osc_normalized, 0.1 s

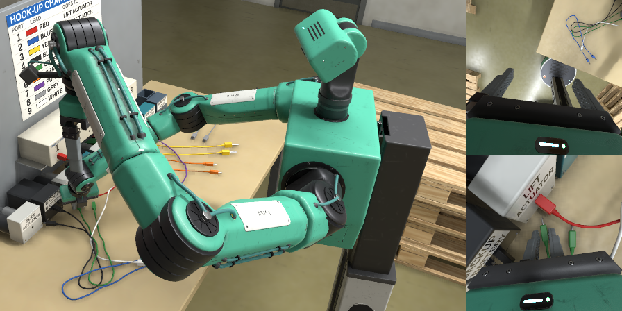R 783 -173 817, 27 -39 -88, -82 -58 0, 18. L 505 320 1403, 0 0 -100, 0 -100 0, 110. Base. Camera 148 1108 1968, 9 -83 -56, -98 -16 8

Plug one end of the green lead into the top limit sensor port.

[0.000, 0.000, 0.000, 0.000, 0.000, 0.000, 1.00, 0.000, 0.000, 0.000, 0.000, 0.000, 0.000, -1.00, 0.000, 0.000, 0.000]
